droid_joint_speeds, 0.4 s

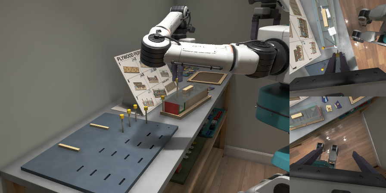R joints 112 40 -69 111 -59 115 -98, 336 -163 295, 0 0 -100, 0 -100 0, 128. L joints 101 64 -78 115 -75 109 -12, 380 295 191, -1 1 -100, -91 -41 1, 15. Torso joints 255. Base. Camera -465 907 483, 83 -45 -34, -48 -88 -2

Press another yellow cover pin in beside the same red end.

[0.00, 0.00, 0.00, 0.00, 0.00, 0.00, 0.00, 0.00, -0.07, -0.06, -0.02, 0.07, -0.06, -0.10, 0.10, 1.00, 0.000, 0.000, 0.000, 0.000]
